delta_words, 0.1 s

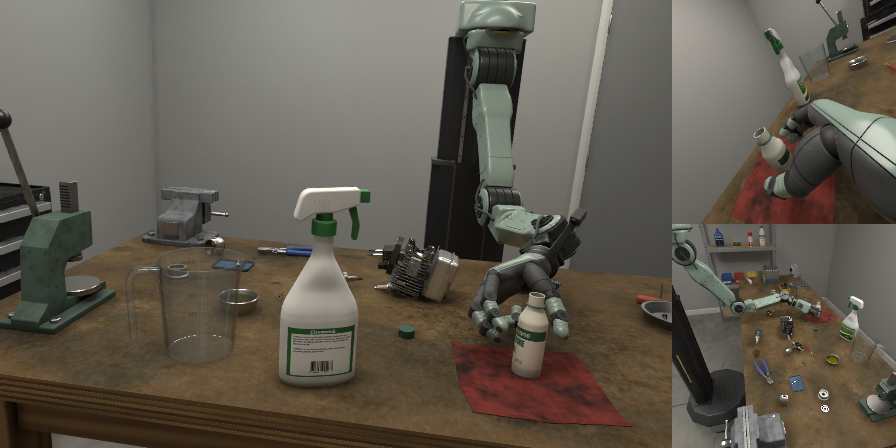R 302 309 705, 3 44 -90, -100 1 -3, 72, tips 19 11 149, 31 102 150, 8 102 150, -13 49 80. Camera 376, 1 23 97, 100 -5 0

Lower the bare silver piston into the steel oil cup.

R right 0 close 1t500500500i500499500m500499500r500500500
